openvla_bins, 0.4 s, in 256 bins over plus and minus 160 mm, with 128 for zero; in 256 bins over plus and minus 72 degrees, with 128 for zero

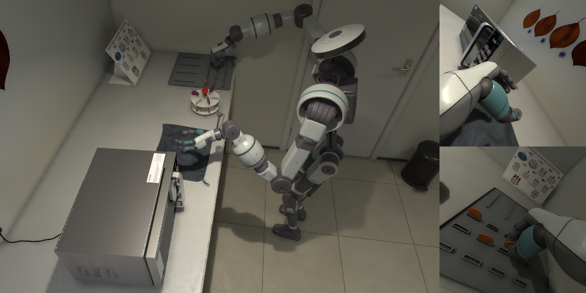R -14 -587 2395, -2 68 73, -99 -10 7, 0, tips 21 47 153, 34 66 155, 9 67 154. L -191 -43 1737, -90 -10 42, 37 -67 64, 56, tips 21 -20 153, 34 -96 154, 9 -96 154. Base. Camera 1439, 2 -68 -73

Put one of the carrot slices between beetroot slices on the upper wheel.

127 139 79 128 112 111 0 128 128 128 128 128 128 128 128 128 128 128 128 128 128 128 120 128 128 128 128 128 128 128 128 128 128 128 128
